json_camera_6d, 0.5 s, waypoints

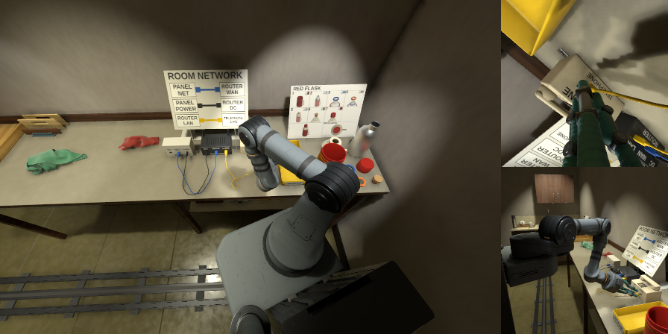R 58 -72 1048, -4 -44 90, 3 90 44, 18. Base. Camera 896, 0 -55 -84
{"arm": {"position": [0.058, -0.072, 1.048], "rotation": [0.999, -0.041, 0.022, 0.027, 0.898, 0.439], "gripper": 0.018}, "base": [0.000, 0.000, 0.000]}

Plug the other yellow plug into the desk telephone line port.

{"arm": {"position": [0.058, -0.084, 1.056], "rotation": [0.999, -0.037, 0.028, 0.021, 0.901, 0.434], "gripper": 0.000}, "base": [0.000, 0.000, 0.000]}
